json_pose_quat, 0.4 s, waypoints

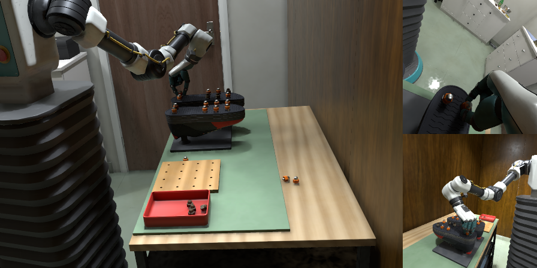R 535 -261 966, 0 0 -100, -9 100 0, 6, tips 15 32 124, 16 60 126, 7 46 63, -10 43 56, -22 41 51. Base. Camera -950 -858 1439, 87 31 -38, 30 -95 -9
{"arm": {"position": [0.535, -0.261, 0.966], "rotation": [0.000, 0.045, -0.999, 0.002], "gripper": 0.006, "thumb": [0.015, 0.032, 0.124], "index": [0.016, 0.060, 0.126], "middle": [0.007, 0.046, 0.063], "ring": [-0.010, 0.043, 0.056], "little": [-0.022, 0.041, 0.051]}, "base": [0.000, 0.000, 0.000]}

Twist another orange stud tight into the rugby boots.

{"arm": {"position": [0.535, -0.262, 0.965], "rotation": [0.002, -0.142, -0.990, 0.002], "gripper": 0.000, "thumb": [0.019, 0.062, 0.112], "index": [0.021, 0.031, 0.112], "middle": [0.007, 0.045, 0.064], "ring": [-0.010, 0.044, 0.056], "little": [-0.021, 0.041, 0.052]}}
